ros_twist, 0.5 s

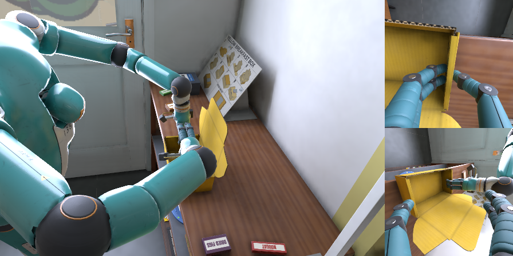R 471 -118 970, 8 82 -57, -2 57 82, 125, tips 0 -72 146, 12 71 147, -12 70 147. L 517 109 816, 7 0 -100, -3 100 0, 5, tips 0 12 145, 12 -10 147, -12 -11 146. Base. Camera 302 -723 1533, 23 76 -61, 97 -23 8

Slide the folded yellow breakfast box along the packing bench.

right_twist: {linear: {x: 0.000, y: 0.000, z: 0.000}, angular: {x: 0.00, y: 0.00, z: 0.00}}
right_gripper: {position: 0.125}
right_thumb: {thumb_x: 0.000, thumb_y: 0.000, thumb_z: 0.000}
right_index: {index_x: 0.000, index_y: 0.000, index_z: 0.000}
right_middle: {middle_x: 0.000, middle_y: 0.000, middle_z: 0.000}
left_twist: {linear: {x: 0.061, y: 0.100, z: 0.000}, angular: {x: 0.00, y: 0.00, z: -0.03}}
left_gripper: {position: 0.000}
left_thumb: {thumb_x: 0.000, thumb_y: 0.000, thumb_z: 0.000}
left_index: {index_x: 0.000, index_y: 0.000, index_z: 0.000}
left_middle: {middle_x: 0.000, middle_y: 0.002, middle_z: 0.000}
cmd_vel: {linear: {x: 0.000, y: 0.000}, angular: {z: 0.000}}
